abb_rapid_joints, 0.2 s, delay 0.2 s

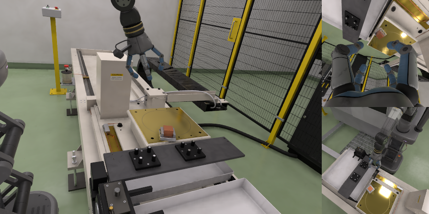R joints 7 40 89 10 26 -90, 552 -44 601, 44 3 -90, 22 96 14, 71, tips 0 -43 123, 42 0 123, 0 42 123, -42 0 123. Torso joints 244. Camera 308 -660 785, 41 81 -42, 91 -39 14
MoveAbsJ [6.7,39.7,89.1,10.2,26.0,-90.1], vmax, fine, tool0;
g_MoveTo 71.1;
Set_thumb [0.0,-42.6,123.0];
Set_index [41.9,0.0,123.0];
Set_middle [0.0,41.9,123.0];
Set_ring [-41.9,0.0,123.0];
Set_torso [243.7];

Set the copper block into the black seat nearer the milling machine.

MoveAbsJ [0.2,50.1,73.2,2.7,24.9,-73.9], vmax, fine, tool0;
g_MoveTo 71.5;
Set_thumb [0.0,-42.9,123.0];
Set_index [42.2,0.0,123.1];
Set_middle [0.0,42.2,123.1];
Set_ring [-42.2,0.0,123.1];
